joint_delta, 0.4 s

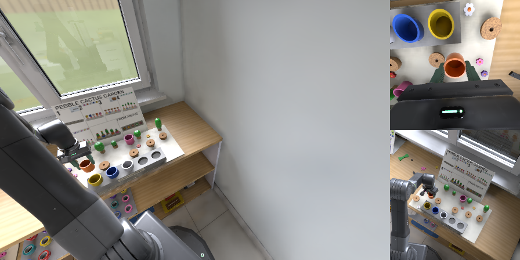R joints 2 42 89 0 49 20, 548 -83 91, 0 0 -100, 37 93 0, 48. Torso joints 405. Base. Camera -119 -67 702, 43 -59 -69, -81 -59 0

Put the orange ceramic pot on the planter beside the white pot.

R590428560498514411490 B500500500
